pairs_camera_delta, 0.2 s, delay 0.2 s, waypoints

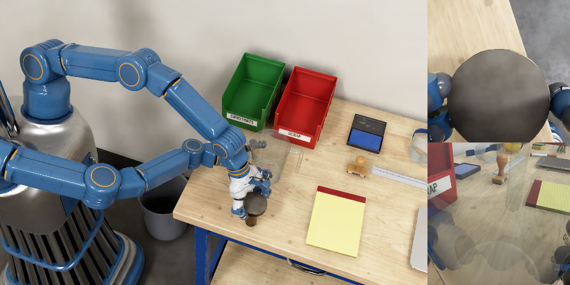R 147 54 1680, 98 9 18, 4 78 -63, 101, tips 0 -62 118, 15 63 118, -15 61 119. L 108 167 1540, 32 77 55, -59 62 -52, 68, tips 0 47 116, 15 -44 118, -16 -44 118. Camera 1404, 2 -63 -78

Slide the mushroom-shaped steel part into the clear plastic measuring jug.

R: position x=+0 y=+0 z=+0 rotation rx=-0.1 ry=+0.1 rz=+0.0 grip=-15 thumb thumb_x=+0 thumb_y=+18 thumb_z=+2 index index_x=+0 index_y=-16 index_z=+3 middle middle_x=+0 middle_y=-14 middle_z=+2 | L: position x=+1 y=-24 z=-24 rotation rx=+0.0 ry=+0.1 rz=-0.1 grip=-14 thumb thumb_x=+0 thumb_y=-21 thumb_z=-4 index index_x=+0 index_y=+17 index_z=-3 middle middle_x=+0 middle_y=+16 middle_z=-3
